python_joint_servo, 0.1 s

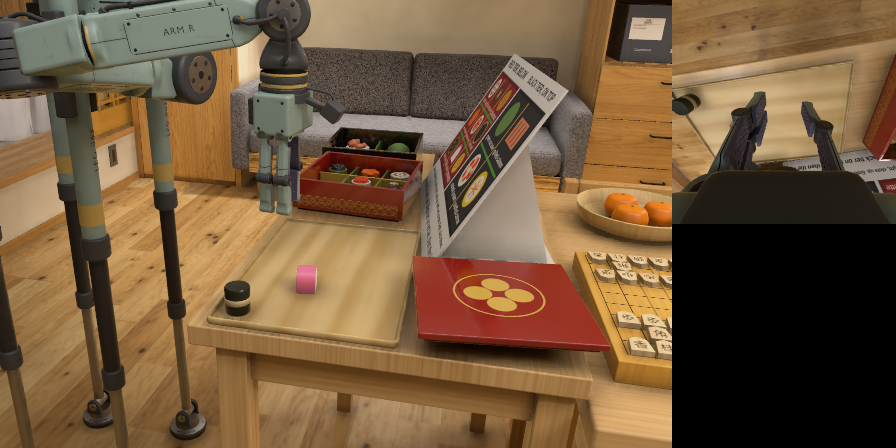R joints 105 97 -75 119 104 -100 -155, 517 -284 853, 0 0 -100, 15 99 0, 45. Torso joints 556. Base. Camera 751 -1067 1133, -18 91 -37, 98 21 2
arm.servo_j([1.827, 1.701, -1.301, 2.079, 1.821, -1.741, -2.700])
arm.gripper.move(0.045)
torso.move(0.556)
base.move(0.000, 0.000, 0.000)

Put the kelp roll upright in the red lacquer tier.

arm.servo_j([1.850, 1.694, -1.326, 1.968, 1.784, -1.748, -2.728])
arm.gripper.move(0.043)
torso.move(0.558)
